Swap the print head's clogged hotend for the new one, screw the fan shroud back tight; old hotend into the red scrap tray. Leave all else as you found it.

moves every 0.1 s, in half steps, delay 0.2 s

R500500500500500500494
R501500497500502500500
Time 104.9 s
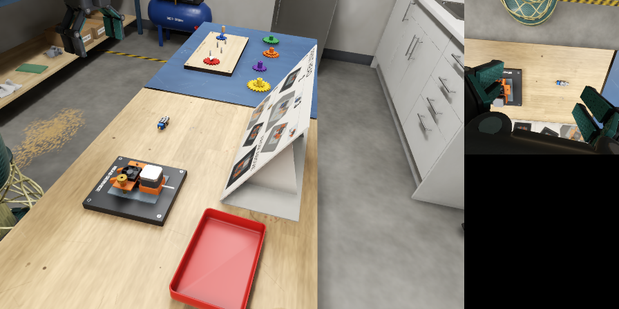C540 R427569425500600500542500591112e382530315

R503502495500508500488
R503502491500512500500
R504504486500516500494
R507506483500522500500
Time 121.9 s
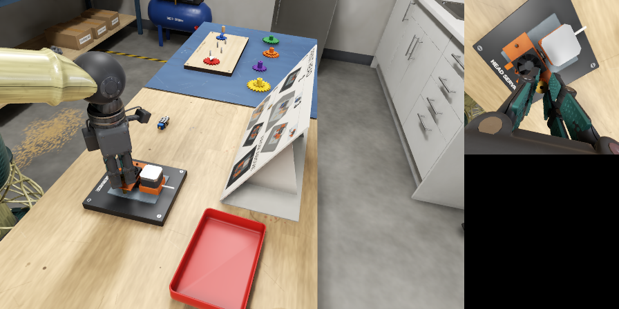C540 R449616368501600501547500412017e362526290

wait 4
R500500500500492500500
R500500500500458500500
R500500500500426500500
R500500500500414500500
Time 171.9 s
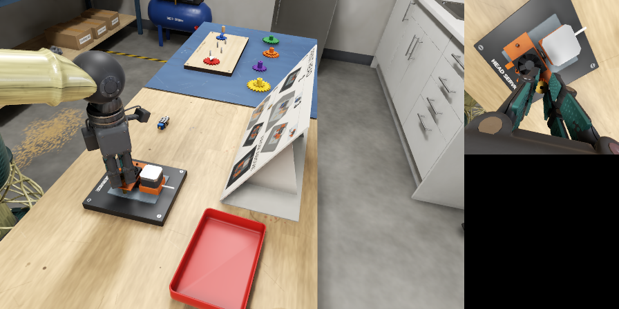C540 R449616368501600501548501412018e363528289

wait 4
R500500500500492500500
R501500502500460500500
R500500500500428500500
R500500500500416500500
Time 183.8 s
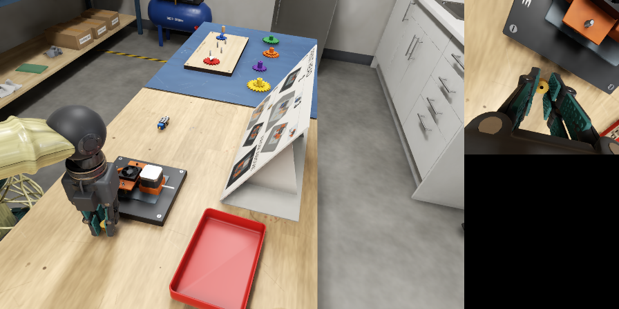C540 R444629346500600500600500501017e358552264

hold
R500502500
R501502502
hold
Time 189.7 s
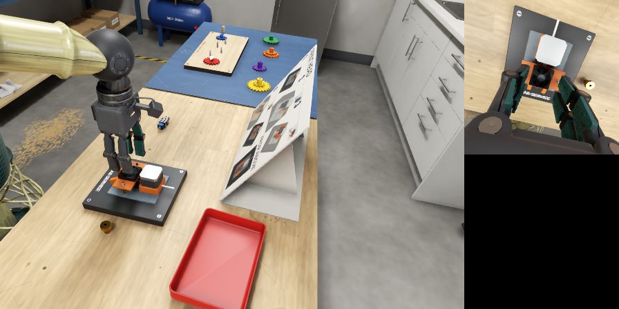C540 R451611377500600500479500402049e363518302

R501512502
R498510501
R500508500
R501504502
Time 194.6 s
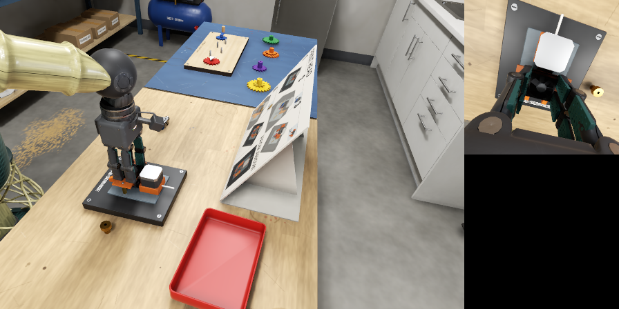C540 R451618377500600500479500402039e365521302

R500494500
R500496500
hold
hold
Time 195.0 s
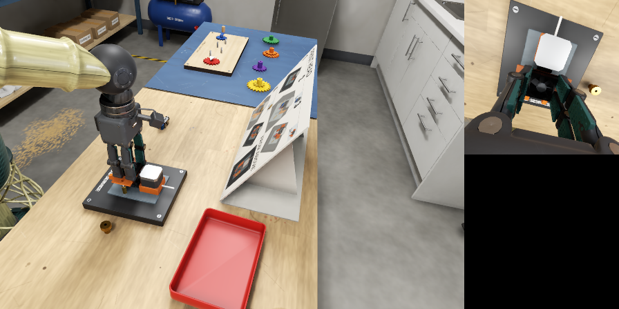C540 R451616377500600500479500402039e365520302

R499492503
R497486503
R489484504
R480488503
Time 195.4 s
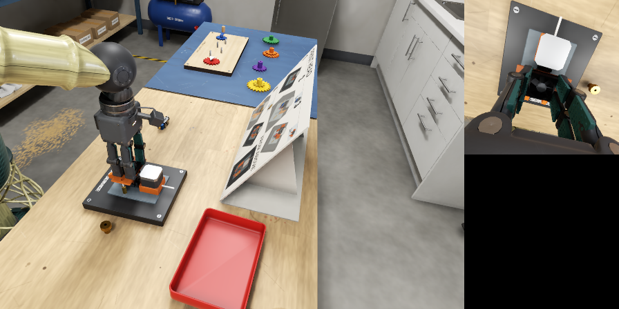C540 R451615377500600500479500402039e365520302

R468492505
R460498507
R456500508
R459502510
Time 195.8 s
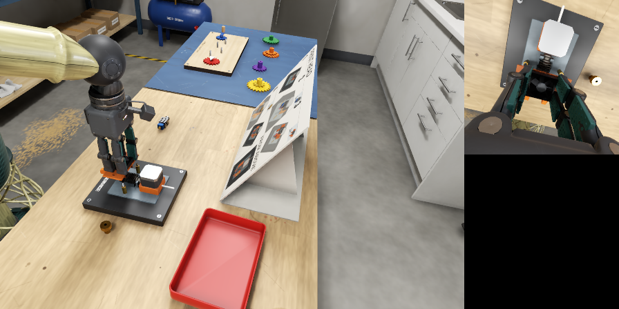C540 R445613378500600500479500402039e362518301

R463512508
R470522506
R482534504
R492540503
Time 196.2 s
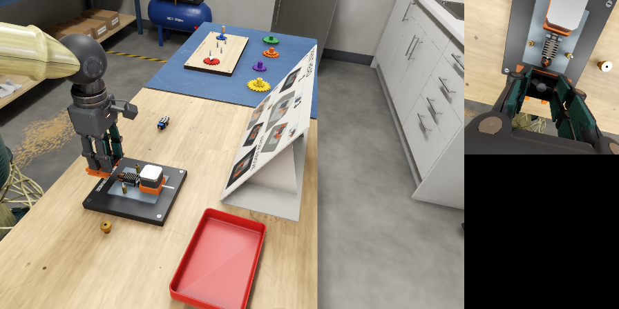C540 R437615380500600500479500402039e357515300

R499538503
R500530500
R500522500
R502524499
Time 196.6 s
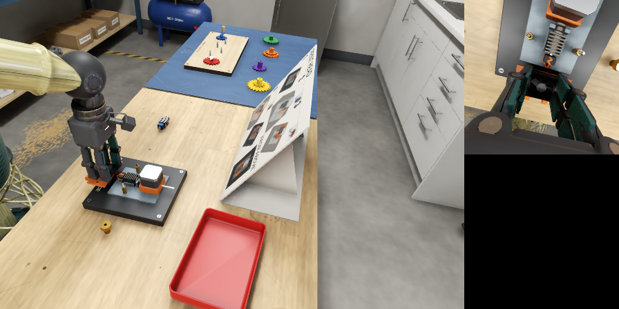C540 R435623380500600500479500402039e359517300

R502526499
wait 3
R502528499
hold
R502502499
hold
hold
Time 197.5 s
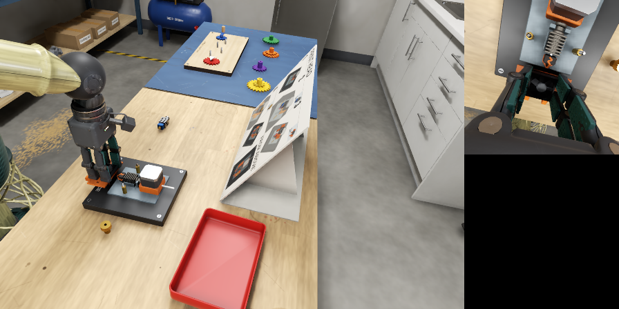C540 R435623380500600500479500402039e360517300

hold
hold
hold
R500500500
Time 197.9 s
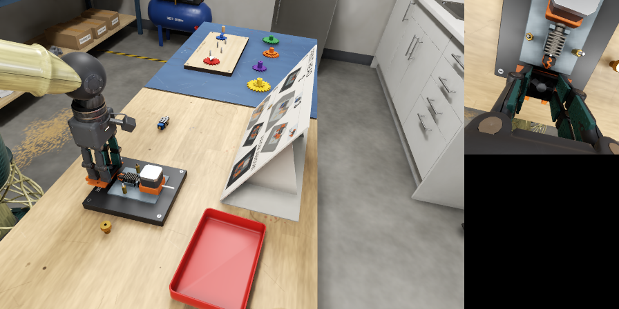C540 R435623380500600500479500402039e360517300

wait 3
R500500500500500500515
R498500501500500500503
R498502501500500500509
hold
hold
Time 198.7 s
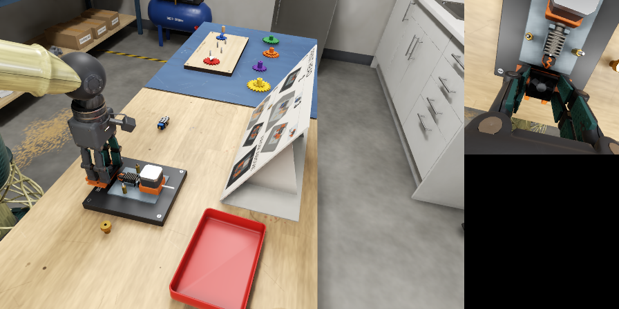C540 R435623380500600500479500402049e359517300

hold
R499496503
R499488503
R500480500
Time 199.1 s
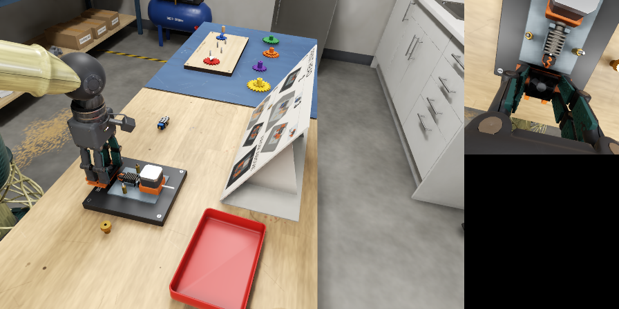C540 R435623380500600500479500402049e359517300

R502474499
R509474497
R520478495
R530488494
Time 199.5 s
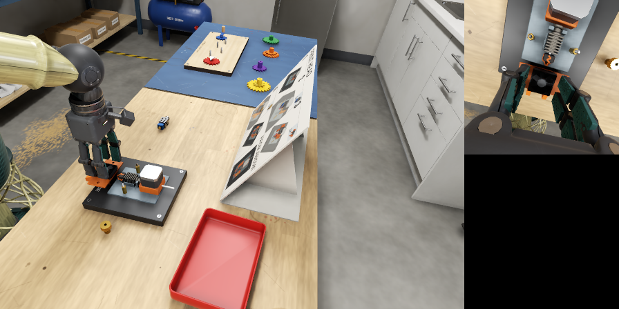C540 R435618380500600500479500402049e358516299

R533496493500500500481
R535502492
R534502495
R530504496
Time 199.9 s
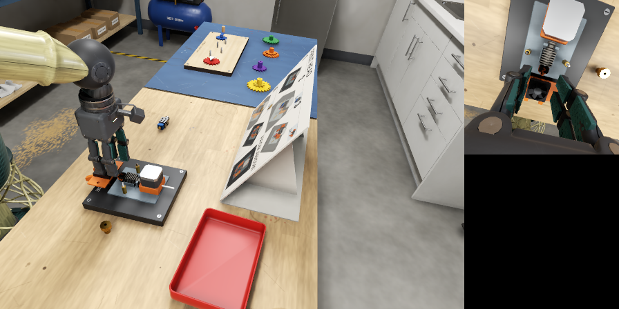C540 R442616378500600500479500402033e360517300

R522506497
R514508497
R504510499
R500506500
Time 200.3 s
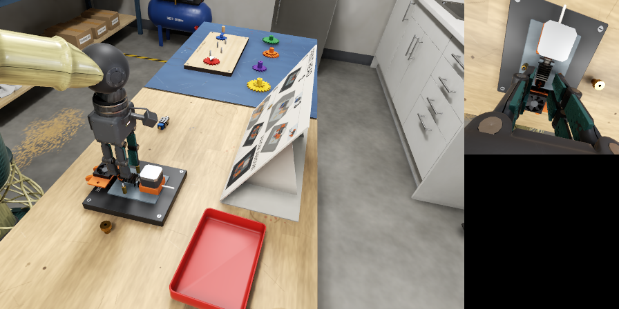C540 R448617377500600500479500402030e363520301

hold
R501500502
hold
hold
hold
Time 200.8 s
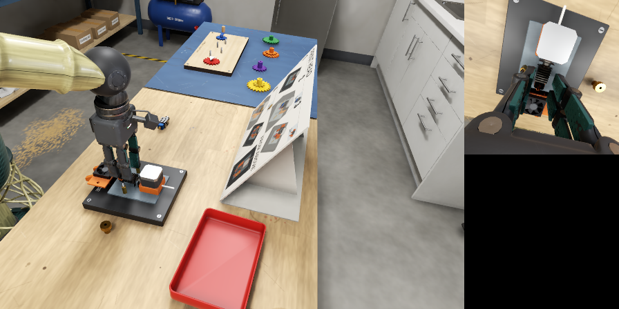C540 R448618377500600500479500402030e364520301

hold
R500502500
R500504500
R500506500
R500508500
R502510499
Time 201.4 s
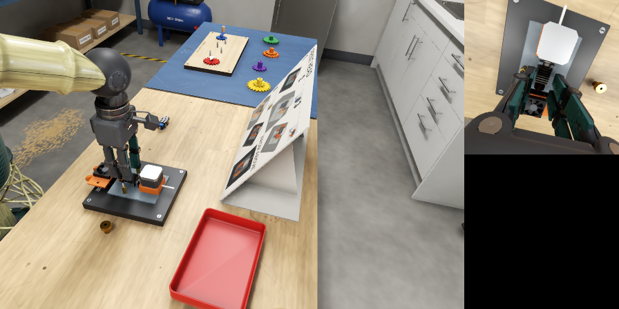C540 R448619377500600500479500402030e364520301

R502512499
R500512500
R500510500
R500510500
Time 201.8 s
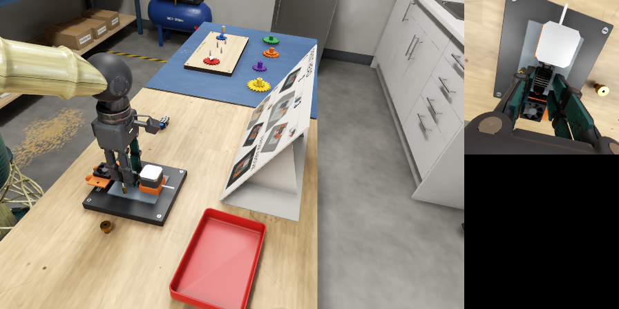C540 R448621377500600500479500402030e365521301

R500508500
R498506501
R498504501
hold
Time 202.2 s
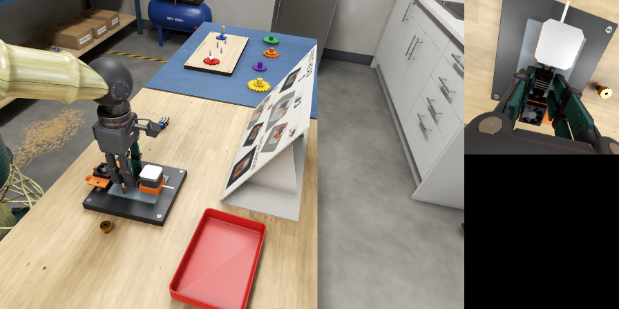C540 R448623377500600500479500402030e366522301

hold
hold
R501500502499500498495
hold
hold
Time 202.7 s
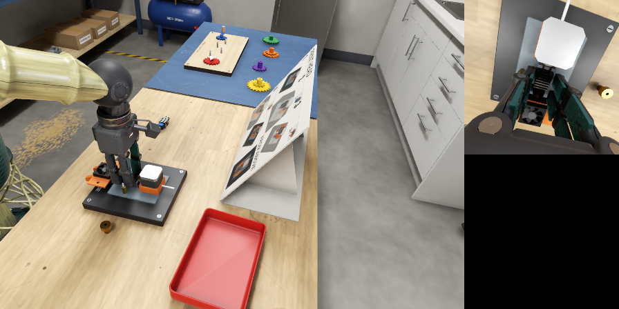C540 R448624377500600500479500402030e366522301

hold
R500498500500500500495
hold
R500500500
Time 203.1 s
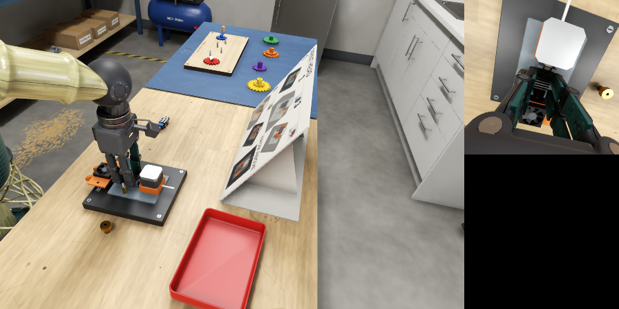C540 R448624377501600500479500402022e366522301

hold
R500500500500500500490
R500500500500500500490
hold
hold
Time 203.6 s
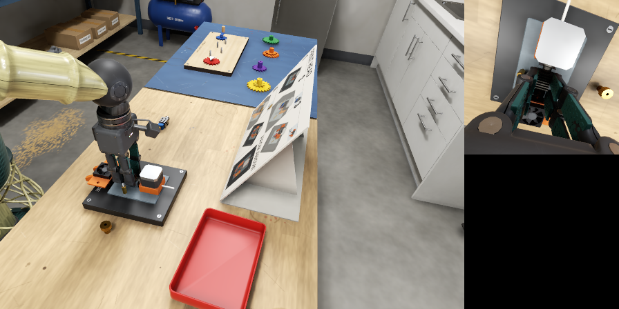C540 R448624377501600500479500402021e366522301

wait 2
R500498500
R500496500
R500494500
R500494500
R500492500
R500490500
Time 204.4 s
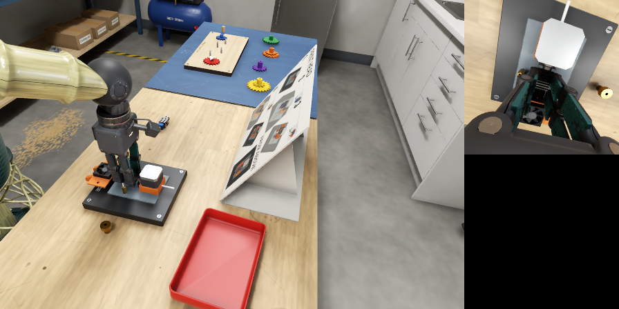C540 R448623377501600500479500402021e366522301

R499488498
R500490500
R500490500
R500490500
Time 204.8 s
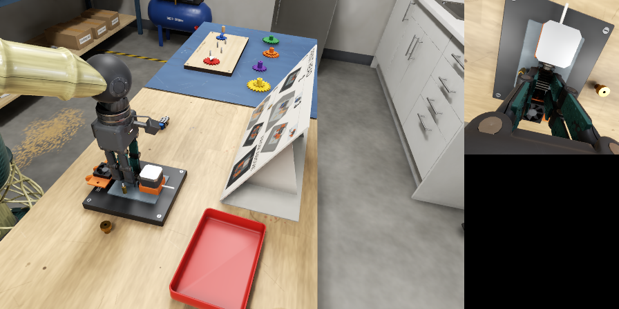C540 R448621377501600500479500402021e365521301

R500490500
R501490502
R499492503
R499494503
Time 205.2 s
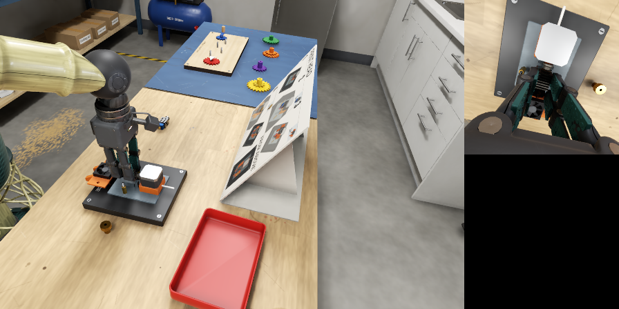C540 R448619377501600500479500402021e364521301

hold
hold
hold
R500490500
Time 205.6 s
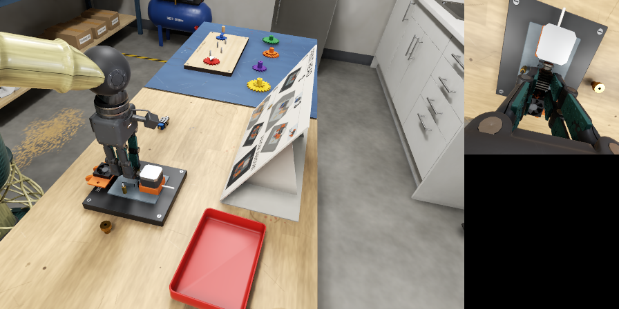C540 R448618377501600500479500402021e364520301

R500480500
R498470501
R499464503
R502456499500498500500
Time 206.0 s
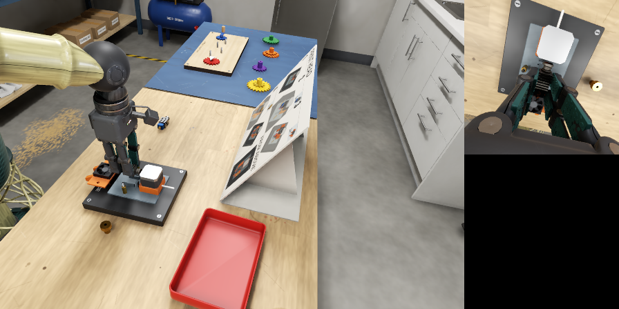C540 R448615377501600500479500402021e363520301

R510452492
R525460479
R541476465
R556492454
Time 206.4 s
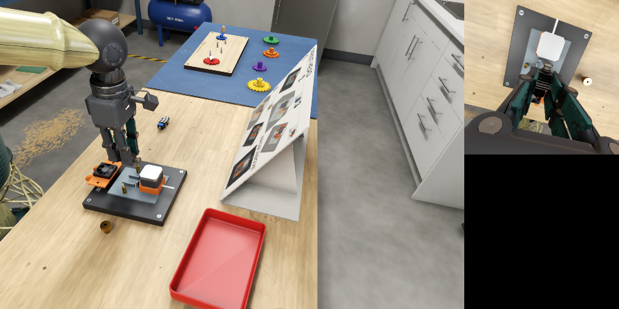C540 R450605376501600500480500402021e361518301

R562500447498498501500
R564504447
R564502447
R564502447
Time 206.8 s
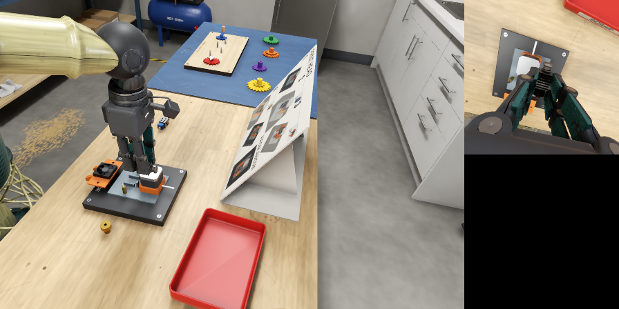C540 R462603365500600500481500402021e364522299

R564504445
R564504445499498498500
R564502447
R563502449
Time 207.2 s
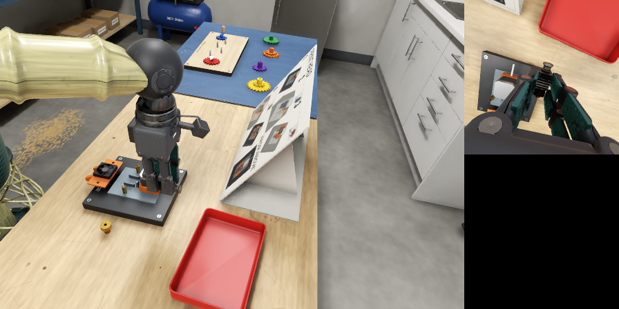C540 R476604353500600500481500402021e370528298

R562506452
R561514450499498498500
R561524448
R550538456
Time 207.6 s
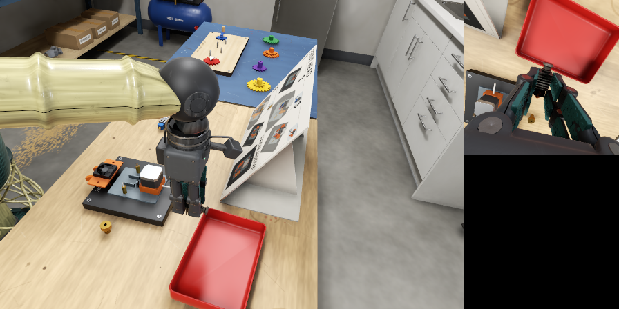C540 R490605341500600500482500402021e377536298

R538552468
R523556482e518526504
R512552492
R504546499500498500500
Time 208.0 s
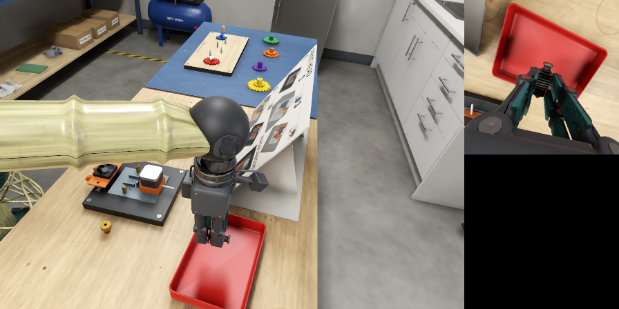C540 R500614332500600500483500402021e384545299

R500540500
R500532500
R499522503
R499510503
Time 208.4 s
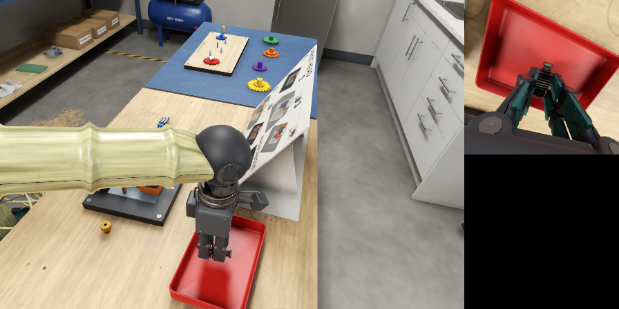C540 R501624331500600500483500401021e386550299

R500502500
hold
hold
hold
R498500501
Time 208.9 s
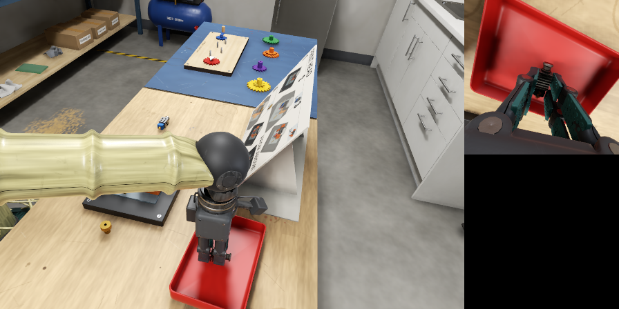C540 R501627332500600500483500401021e387551298

hold
R500502500
R500502500
R500502500
R500502500
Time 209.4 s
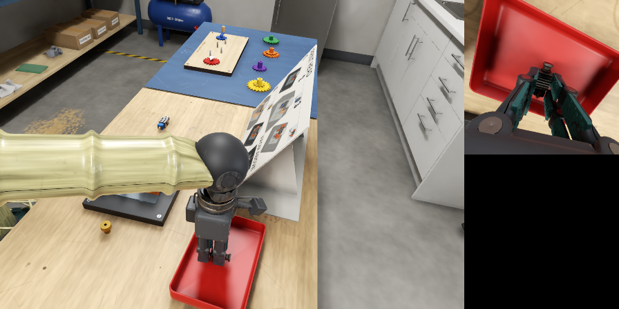C540 R501627331500600500484500401021e387551298

R500502500
R498502501
R498502501
R500502500
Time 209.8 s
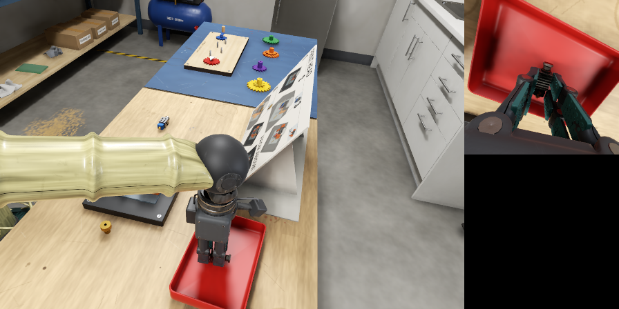C540 R501628331500600500484500401021e387551298

R502502499
R502504499
hold
R498502501
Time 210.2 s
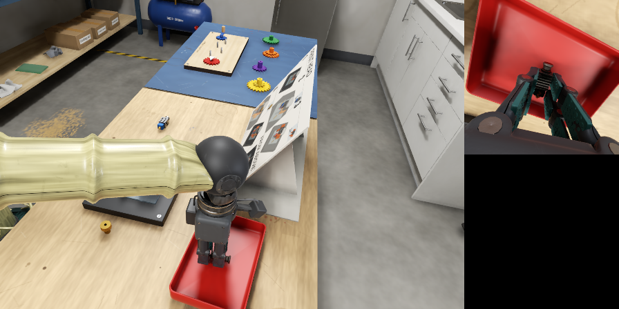C540 R501628331500600500483500401021e387551298

R498502501
R498504501
R500504500
R500500500
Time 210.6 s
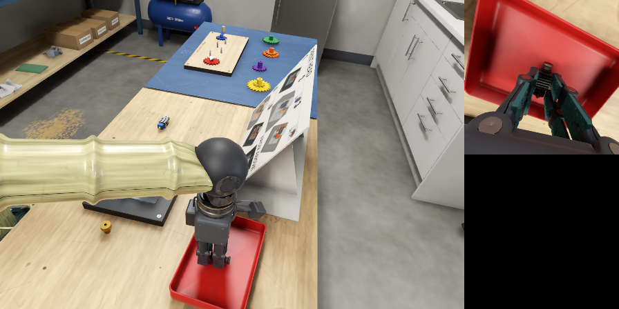C540 R501629331500600500484500401021e387552298

hold
hold
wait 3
R501500502500500500514
R501500502500500500505
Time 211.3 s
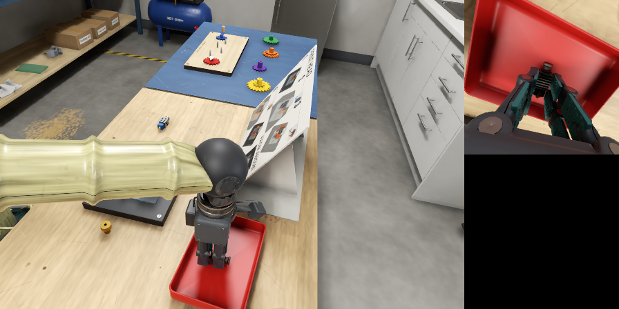C540 R501629331500600500484500401021e387552297

hold
hold
R500498500500500500512
hold
hold
